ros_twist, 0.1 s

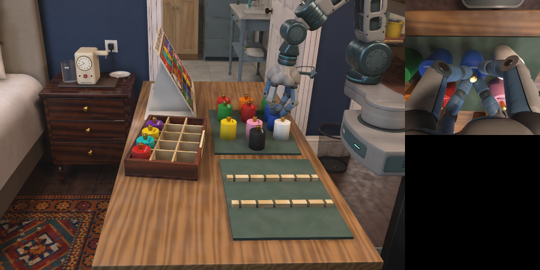R 362 -150 84, 10 0 -100, 71 70 7, 9, tips 0 -14 156, 26 0 157, 0 14 155, -13 0 156. Base. Camera 684 1111 585, -5 -90 -43, -100 4 2

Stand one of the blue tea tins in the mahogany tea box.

twist: {linear: {x: 0.000, y: 0.000, z: 0.000}, angular: {x: 0.00, y: 0.00, z: 0.00}}
gripper: {position: 0.000}
thumb: {thumb_x: 0.000, thumb_y: 0.000, thumb_z: 0.000}
index: {index_x: 0.000, index_y: 0.000, index_z: 0.000}
middle: {middle_x: 0.000, middle_y: 0.000, middle_z: 0.000}
ring: {ring_x: 0.000, ring_y: 0.000, ring_z: 0.000}
cmd_vel: {linear: {x: 0.000, y: 0.000}, angular: {z: 0.00}}
